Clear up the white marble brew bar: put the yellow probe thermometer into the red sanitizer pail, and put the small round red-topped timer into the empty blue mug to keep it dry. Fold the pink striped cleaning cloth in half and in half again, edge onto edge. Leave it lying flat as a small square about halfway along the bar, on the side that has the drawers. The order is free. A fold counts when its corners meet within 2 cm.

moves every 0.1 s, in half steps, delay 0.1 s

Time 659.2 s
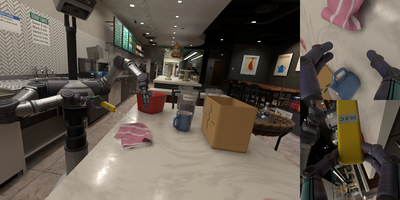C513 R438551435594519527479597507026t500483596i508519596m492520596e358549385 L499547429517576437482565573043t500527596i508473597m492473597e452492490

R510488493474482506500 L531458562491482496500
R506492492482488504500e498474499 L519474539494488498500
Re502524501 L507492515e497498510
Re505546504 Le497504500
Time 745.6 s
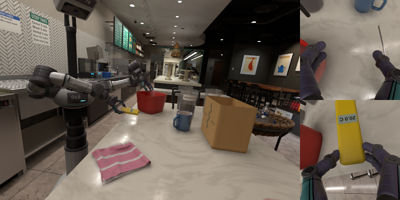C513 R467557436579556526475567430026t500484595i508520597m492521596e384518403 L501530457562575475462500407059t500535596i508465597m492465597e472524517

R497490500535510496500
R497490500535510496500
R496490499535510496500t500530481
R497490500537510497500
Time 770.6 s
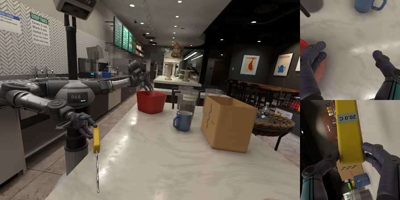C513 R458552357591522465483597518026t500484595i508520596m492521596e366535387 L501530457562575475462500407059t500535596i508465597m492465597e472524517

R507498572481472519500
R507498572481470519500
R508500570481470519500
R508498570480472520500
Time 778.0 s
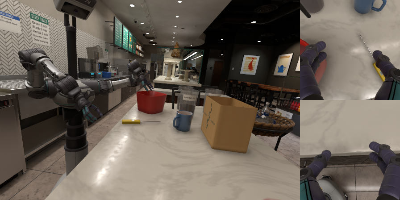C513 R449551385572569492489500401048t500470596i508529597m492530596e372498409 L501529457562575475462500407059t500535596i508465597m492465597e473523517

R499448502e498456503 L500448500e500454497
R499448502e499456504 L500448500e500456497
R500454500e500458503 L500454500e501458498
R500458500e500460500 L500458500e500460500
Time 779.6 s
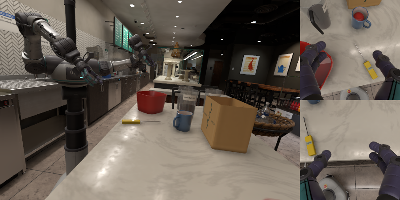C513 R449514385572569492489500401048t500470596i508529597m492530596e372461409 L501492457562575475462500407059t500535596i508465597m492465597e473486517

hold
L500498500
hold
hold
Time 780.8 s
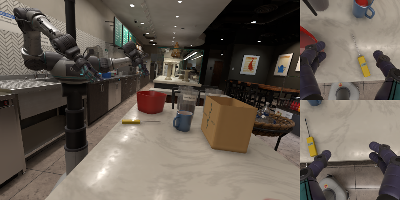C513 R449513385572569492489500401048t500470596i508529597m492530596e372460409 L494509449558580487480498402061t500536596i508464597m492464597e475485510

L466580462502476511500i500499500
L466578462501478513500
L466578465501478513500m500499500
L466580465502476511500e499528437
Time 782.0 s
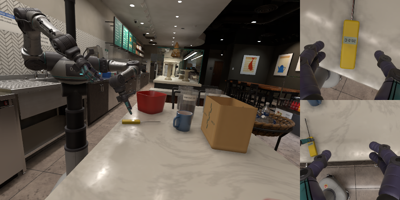C513 R449513385572569492489500401048t500470596i508529597m492530596e372460409 L477559430542590509522499402064t500538596i508463597m492463597e473501477

L499508502
hold
hold
L503506500
L504516501500502500500t500499500i500501500
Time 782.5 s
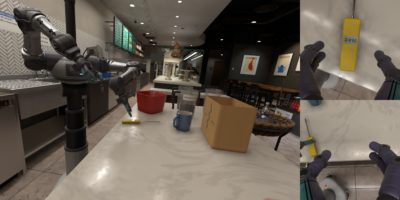C513 R449513385572569492489500401048t500470596i508529597m492530596e372460409 L477560430542590509522499402064t500538596i508463597m492463597e473502477

L506526502
L506532502500504500500t500498500m500502500
L504534501t500498500i500501500
L503532500t500492500i500506500m500507500
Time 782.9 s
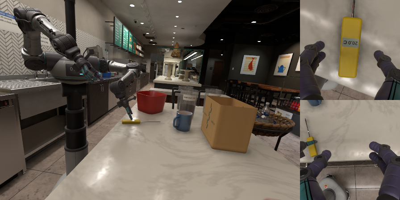C513 R449513385572569492489500401048t500470596i508529597m492530596e372460409 L478566431542590508519500402062t500537596i508464597m492464597e473505476

L500526500t500499500i500503500m500502500
L500520500t500497500i500503500m500504500
L500512500t500490499i500508500m500509500
Lt500501500i500499500m500499500
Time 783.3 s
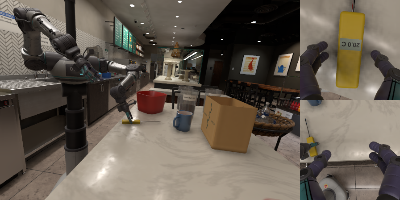C513 R449513385572569492489500401048t500470596i508529597m492530596e372460409 L478571430542590508519499402054t500533597i508467597m492468597e472508475

L499500502i500498500
Lt500504500i500501500m500501500
Lt500497500i500504500m500505500
Lm500505500
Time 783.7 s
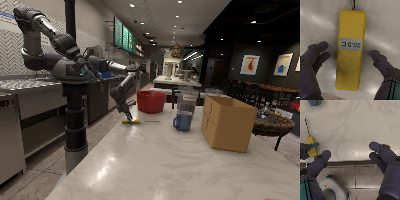C513 R449513385572569492489500401048t500470596i508529597m492530596e372460409 L478571431542590508519499402052t500533596i508469597m492470597e472508475

Lt500495500i500505500m500505500
Li500505500m500505500
Li500505500m500505500
Lt500497500i500505500m500505500
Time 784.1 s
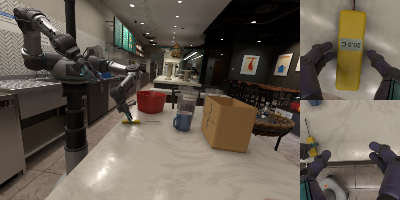C513 R449513385572569492489500401048t500470596i508529597m492530596e372460409 L478571431542590508519499402041t500527596i508475597m492476597e472508475

Lt500495500i500505500m500505500
Li500505500m500505500
Lt500495500i500505500m500505500
Lt500494500i500506500m500505500
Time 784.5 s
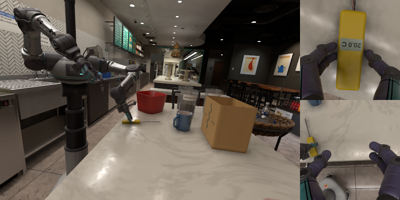C513 R449513385572569492489500401048t500470596i508529597m492530596e372460409 L478571431542590508519499402032t500523597i508480597m492481597e472508475

Lt500499500i500506500m500501500
Lt500495499i500503499m500504499
Lt500487496i500509497m500510497
Lt500480492i500513495m500515495
Lt500478491i500515494m500516494
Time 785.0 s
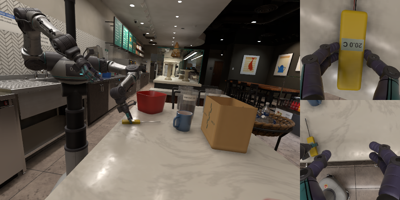C513 R449513385572569492489500401048t500470596i508529597m492530596e372460409 L478571430542590508519499402027t500521596i508482597m492482597e472508475

Lt500479492i500516494m500516494
Lm500517494
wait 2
L500474503499496502500
L504448505498492503500
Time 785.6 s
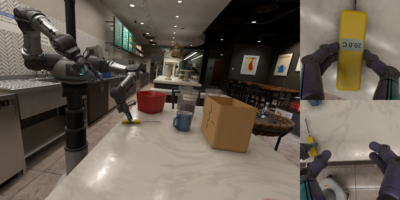C513 R449513385572569492489500401048t500470596i508529597m492530596e372460409 L478571430542590508519499402027t500520596i508482597m492482597e472508475

L505422506496490505500
L506408509495488504500
L507400510495486504500
L507402510496484505500e507464528
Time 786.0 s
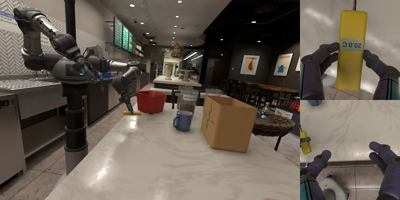C513 R449513385572569492490500401048t500470596i508529597m492530596e372460409 L479557432539592508526497404027t500520596i508482597m492482597e474500480

L506412512496486505500e506470526
L506424512494486505500
L509432514492482507500
L515438521492478507500
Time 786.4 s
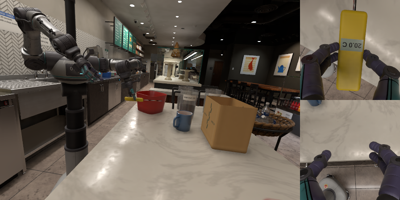C513 R449513385572569492490500401048t500470596i508529597m492530596e372459409 L481536435534594508538494408027t500520596i508482597m492482597e476491486

L519444529491474509500
L520448534490470510500
L525454540487468511500
L528458543487468511500
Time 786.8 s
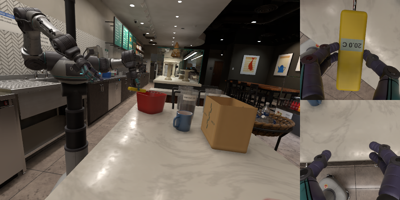C513 R449513385572569492490500401048t500470596i508529597m492530596e372459409 L485525441526596507556491418027t500520596i508482597m492482597e476488495

L529464546489466512500
L527468544489468512500
L527470542487468511500
L527472542487468511500
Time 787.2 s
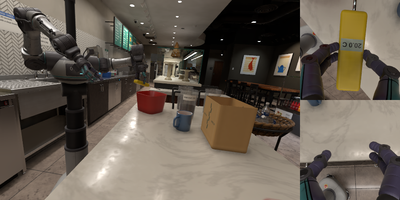C513 R449513385572569492490500401048t500470596i508529597m492530596e372459409 L490518449518598504573490432027t500520596i508482597m492482597e476487502

L527472542489468512500
L525472543489468512500
L525472543489468512500
L525472543490468510500
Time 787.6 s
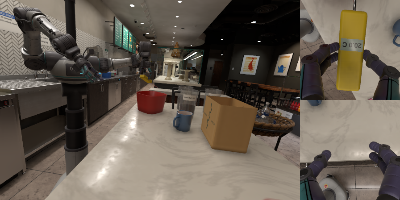C513 R449513385572569492490500401048t500470596i508529597m492530596e372459409 L496512460508600497589492455027t500520596i508482597m492482597e475488511

L525474543489466509500
L525480543487466511500
L524490542487468511500
L520500540490470510500
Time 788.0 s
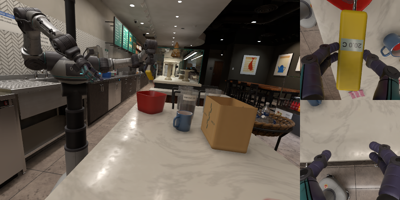C513 R449513385572569492490500401048t500470596i508529597m492530596e372459409 L501507469502599489598496479027t500520596i508482597m492482597e474489517

L516514536492480507500
L509528531492490504500
L504544528493496502500
L503558527494498501500
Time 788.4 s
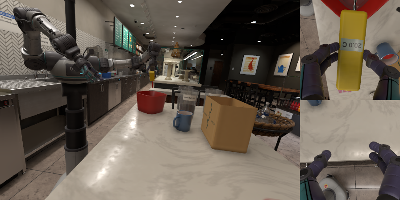C513 R449513385572569492490500401048t500470596i508529597m492530596e372459409 L504510475499599484600500491027t500520596i508482597m492482597e473492521

L500568527
L500572527496500499500
L498570526494500501500
L498566523
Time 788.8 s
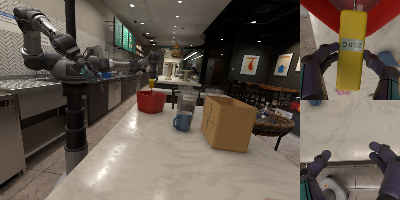C513 R449513385572569492490500401048t500470596i508529597m492530596e372459409 L504526482499598480600500493027t500520596i508482597m492482597e468499531

L500560517
L501554513
L500548510
L500542507
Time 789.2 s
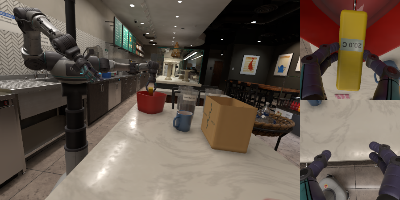C513 R449513385572569492489500401048t500470596i508529597m492530596e372459409 L504539485498598479600500492027t500520596i508482597m492482597e466502534

L499534504
L499526504503500500500
hold
hold
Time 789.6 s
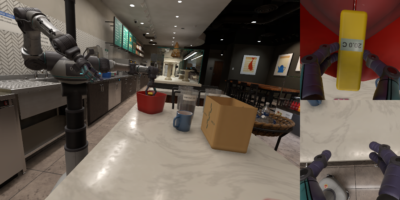C513 R449513385572569492489500401048t500470596i508529597m492530596e372459409 L504546486498598480600500492027t500520596i508482597m492482597e466502535

hold
L500500500
Lt500485496i500513496m500513496
Lt500495499i500504499m500505499
Lt500501500i500499500m500499500
hold
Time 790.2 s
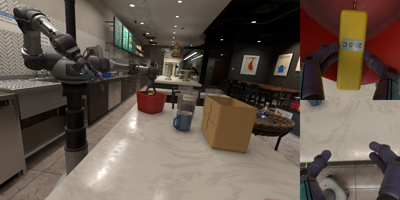C513 R449513385572569492489500401048t500470596i508529597m492530596e372459409 L504546486498598480600500492029t500522596i508482597m492482597e466502535

Li500499500m500499500
Lt500500499i500499500m500499500
Lt500502500i500497500m500497500
Lt500507500i500493500m500492500
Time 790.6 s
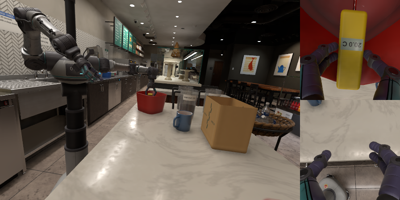C513 R449513385572569492489500401048t500470596i508529597m492530596e372459409 L504546486499598480600500492032t500523596i508480597m492480597e466502535

Lt500510500i500490500m500490500
Lt500509500i500490500m500490500
Lt500505500
hold
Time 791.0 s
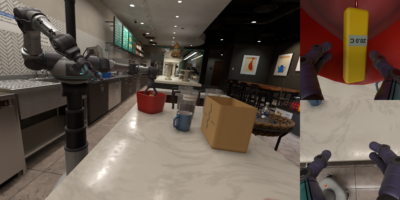C513 R449513385572569492489500401048t500470596i508529597m492530596e372459409 L504546486499598480600500492052t500532596i508470597m492470597e466502535

L498496499
L494482501
L490462503
L486444505
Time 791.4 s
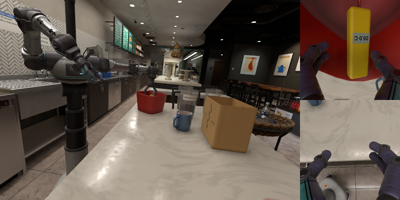C513 R449513385572569492489500401048t500470596i508529597m492530596e372459409 L503542486499598480600500492053t500533596i508469597m492468597e466502535

L484432505
L476428502500502500500
L469430495500504500500
L459438482500514500500
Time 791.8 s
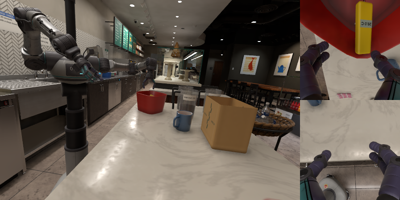C513 R449513385572569492489500401048t500470596i508529597m492530596e372459409 L498527487499598480600500491053t500533596i508468597m492468597e465502536

L448446469500526500500
L441452462500532500500
L438454460499532502500
L446460463499526502500
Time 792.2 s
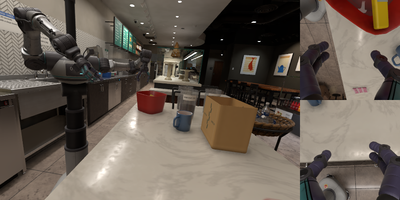C513 R449513385572569492489500401048t500470596i508529597m492530596e372459409 L486517479494598480596500471053t500533596i508468597m492468597e468499533

L457470471500520500500
L475484484500512500500
hold
hold
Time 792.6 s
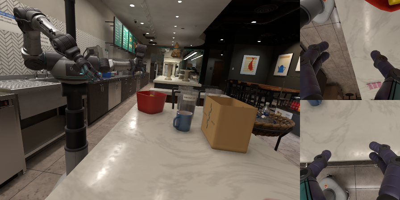C513 R449513385572569492489500401048t500470596i508529597m492530596e372459409 L480513475492598481592500462053t500533596i508468597m492468597e469496530

hold
hold
hold
hold
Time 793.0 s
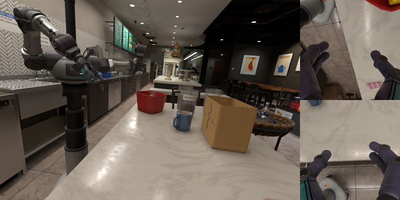C513 R449513385572569492489500401048t500470596i508529597m492530596e372459409 L481513475492598481592500462053t500533596i508468597m492468597e469496530

hold
hold
hold
hold
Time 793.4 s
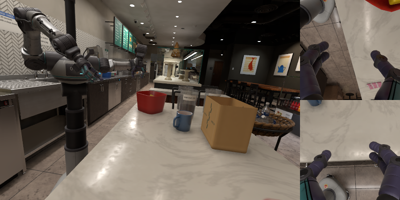C513 R449513385572569492489500401048t500470596i508529597m492530596e372459409 L481513475492598481592500462053t500533596i508468597m492468597e469496530

done
